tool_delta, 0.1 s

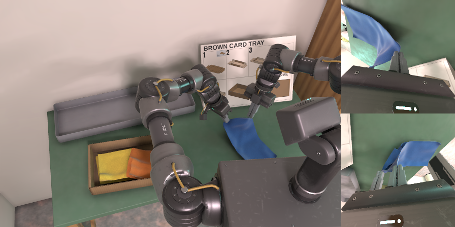R 308 1084 824, -24 93 -28, 75 0 -66, 2. L 209 1126 833, 43 90 -3, -56 30 77, 2. Base. Camera 1203, -2 79 61, 100 2 0

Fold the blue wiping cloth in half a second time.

R499502503500501502498 L501501500500500500498
